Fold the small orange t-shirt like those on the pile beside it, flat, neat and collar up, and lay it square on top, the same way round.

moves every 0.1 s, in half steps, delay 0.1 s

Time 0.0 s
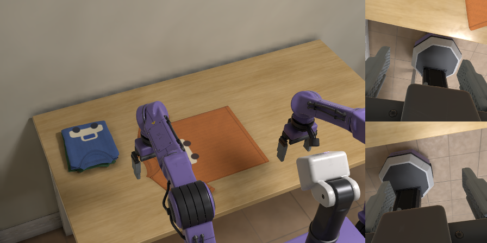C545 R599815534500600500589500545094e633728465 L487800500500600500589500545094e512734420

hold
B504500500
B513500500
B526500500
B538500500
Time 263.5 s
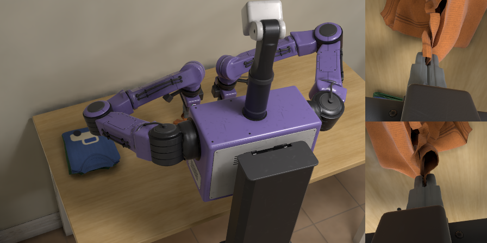C545 R544830601495599513468486594003e626752606 L513830591496599513531514406005e443788542

hold
hold
hold
hold
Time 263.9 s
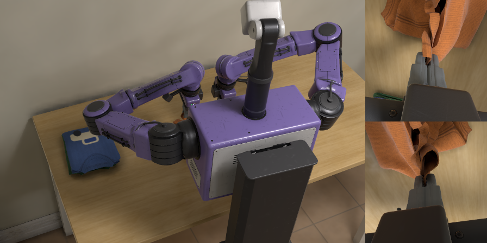C545 R544830601495599513468486594003e626752606 L512830591496599513531514406005e443788542

hold
R497506510493500497500 L496506508493500497500
R494510516487500495500 L495510513487500495500
R491516521481500494500 L492516520481500494500
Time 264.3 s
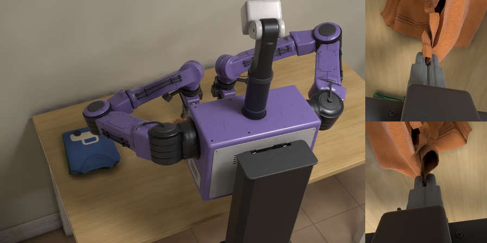C545 R544830602496599511468488594003e626752606 L512830592496599511532512406005e443788542

R489518525478500493500 L490520527477500492500
R490522527474500491500 L488522528474500491500
R488524528471500491500 L488524528471500491500
R489528530471500491500 L488528528471500491500e524512520
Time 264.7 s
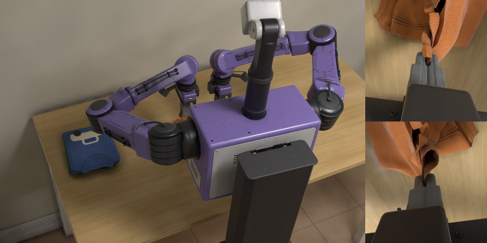C545 R542834606501600497468503595003e623755607 L510834596501600497532497405005e445789544

R486530529471500491500 L489530530471500491500e529518521
R488534528471500491500 L486534529471500491500e531514522
R488536528471500491500 L488538528471500491500e533514523
R487540526471500491500 L487540526471500491500
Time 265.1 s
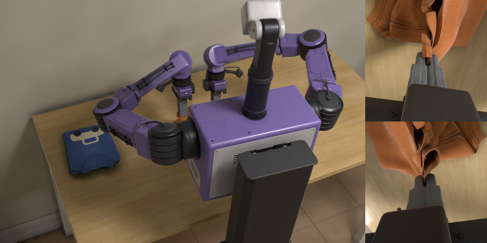C545 R540839611507598480469522593003e616761608 L508839601506598479531478407005e450791548

R487542526473500490500 L489542525473500490500
R489544525474500491500 L487542524473500490500
R491544521474500491500 L489544523476500490500
R493542517478500493500 L491542519477500492500
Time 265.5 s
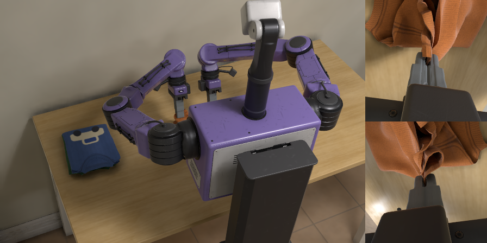C545 R538846616512592463470539587003e606768608 L506847606512592463529461413005e457792552

R493540515481500494500 L493540515481500494500
R494536512484500494500 L495536511484500494500
R495534511487500495500 L497532510485500496500
R496530508487500495500 L497530510488500496500
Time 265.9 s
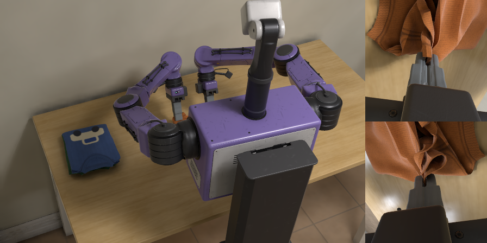C545 R536853619516586452472550582003e597775606 L505853608516586452527450418005e465794557

R496528508489500495500 L496528508488500496500
R497526507490500497500 L496524505490500497500
R498522504493500497500 L498522504493500497500
R500518503494500499500 L500518503494500499500
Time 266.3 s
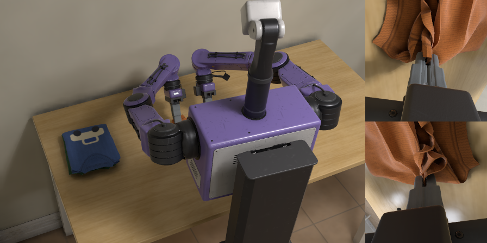C545 R536858620518583447474556578003e589781603 L504858610518582446526443422005e472795560

R498514501496500498500 L500516500494500499500
R500510500
hold
hold
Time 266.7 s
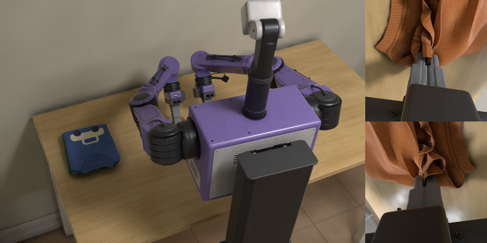C545 R536861620519581445474559577003e585785601 L504861610519581444526441423005e477795561

L500500500
hold
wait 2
R500496500497500500500 L500496500
R501492502 L498492501499500498500
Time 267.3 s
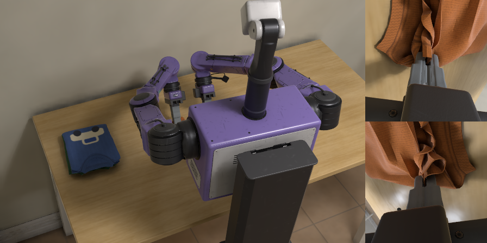C545 R536861620519581445474558577003e585785601 L504861610519581444526441423005e477795561

R501488502496500498500 L497486500497500500500
R504484502496500498500 L497484500496500498500
R503480500 L497480500494500499500
R504478502496500498500 L496478498494500499500
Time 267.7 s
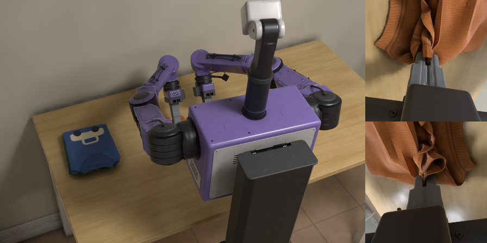C545 R536859621519580443475560576003e584785600 L504859610519580443525440424005e477794561

R503478500494500499500 L497478500494500499500e503494500
R504480499494500499500 L496478498494500499500e500496500
R504480499494500499500 L498480497e498494501
R506480498496500498500 L498480497496500498500e494490502
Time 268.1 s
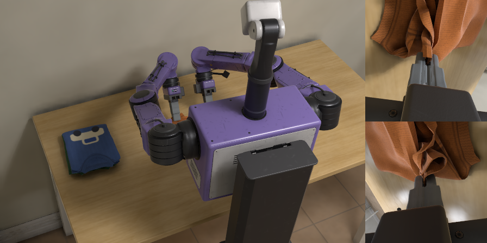C545 R536855621520578441475562574003e585783601 L503855610520578441525438426005e477793562

R504482499496500498500 L497484495496500498500e494488502
R503486498496500498500 L497488495496500498500e495488503
L498492497
R502496499
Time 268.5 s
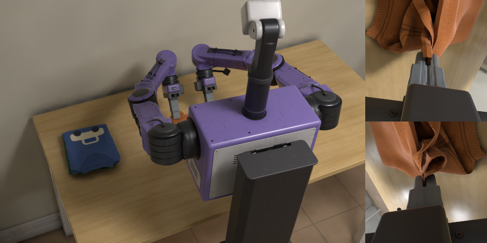C545 R537852621520577439476564573003e585782601 L503852609520577439524436427005e476791562

hold
hold
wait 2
R500506500 L500504500
R500512503 L500510503
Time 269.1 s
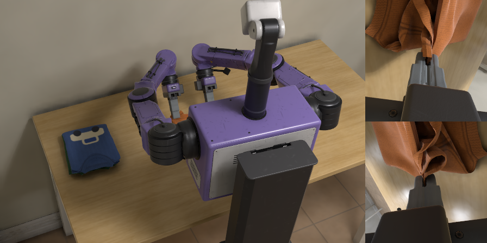C545 R537852621520576439476565572003e585782601 L503852609521577439524436427005e476791562

R498518504503500500500 L498516504
R498520504 L499520506501500502500
R500522503 L500524503504500502500
R500524503503500500500 L501524502
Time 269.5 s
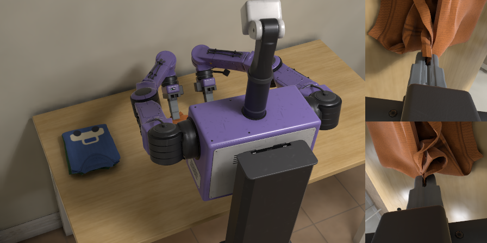C545 R537854621520577440476564573003e583784600 L502854610521577439524436427005e478791563

R498524501504500502500 L500524500506500501500
R497522500507498503500 L501522502
R499520498 L500520500504500502500
R500516500506500501514e511508502 L501516502504500502515
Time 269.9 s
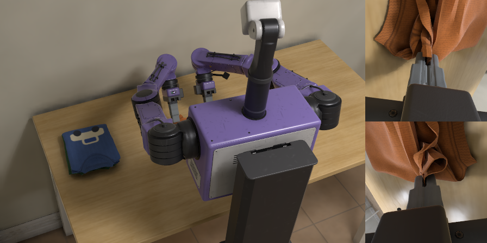C545 R537858621520578441475562574003e582786599 L503858610520579441525438426005e479793562

R498512501508502501506 L501510502510500503504
R497508502512502504496 L501506502512500504505
R498506504516500506500 L501504502516500506500
R498504504517500507504 L500502503519500506505e456508482
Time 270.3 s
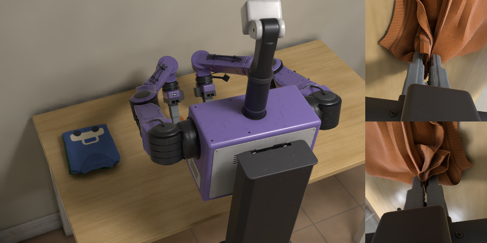C545 R536861622519581445475558577014e585786600 L503861611518581445526442423013e476794561

R498502504520500508500 L501502504522500507500
R498500504523500508506 L499502506522500507506
R498502504526500509500 L499502506525500507500
R497504507527500510504 L498504504529500509504
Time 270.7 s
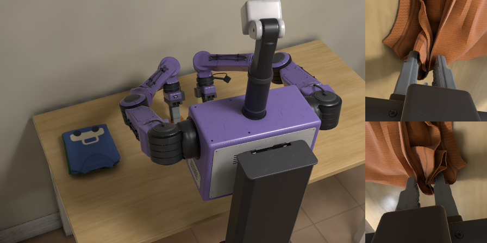C545 R536862622515588455472547584024e592782604 L503861611515588455528453416024e469795558

R497506507530500511500 L498504504530500511500
R499504506530500511500 L499506506530500511500e462512471
R498504504528500512500 L499504506529500509500
R500502503526500509500 L499504506527500508500
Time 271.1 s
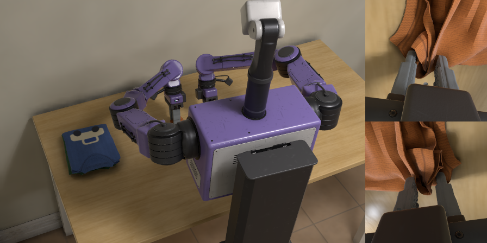C545 R536862623510595471470531590028e600777607 L502862612509595471530469410028e461795554

R499502506523500508500 L498504504525500507500
R497502507523500508500 L497504507522500507500
R497502507520500508500e520492503 L497502507519500506500
R497502507517500507500 L497502507516500506500
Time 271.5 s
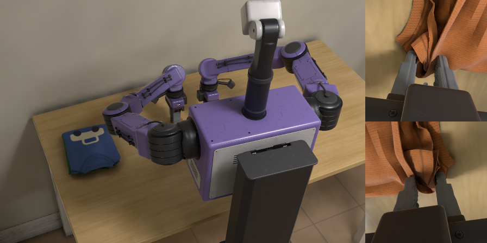C545 R535863624505599486469515594028e605773608 L502863613505599486531485406028e456797550

R499502508515500504500 L499500508515500504500
R497502510512500504500 L495502511513500505500
R496502512511500502500 L494500512511500505500
R495500513510500503500 L494502512508500504500
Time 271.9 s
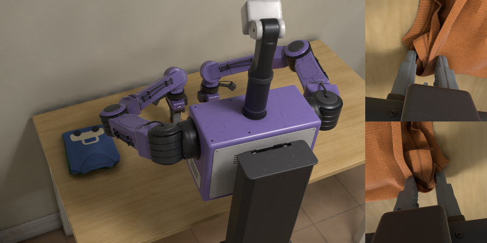C545 R535863626502600495468505595028e607772608 L502863615502600496532495405028e454797548

R495500513 L498500514506500501500
R496500515 L498500514
R498500514 L495498513503500500500
R496500512 L495498513e507504503
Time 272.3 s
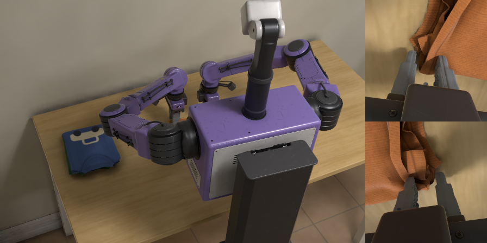C545 R534863628500600500468500595028e607772608 L501863617500600499532499405028e454797548

R495498511 L495500511
R495498511 L497500510
R496496508 L496498508
R497492507500500500505 L499492508500500500504
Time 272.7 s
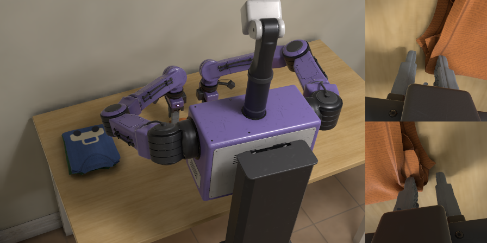C545 R533863630500600500468501595028e606772608 L500863619500600500532500405028e455797549

R499486506 L499486506
R499480506 L499480506
R499476506 L498474504
R498472504500500500508e506492501 L498472504500500500509
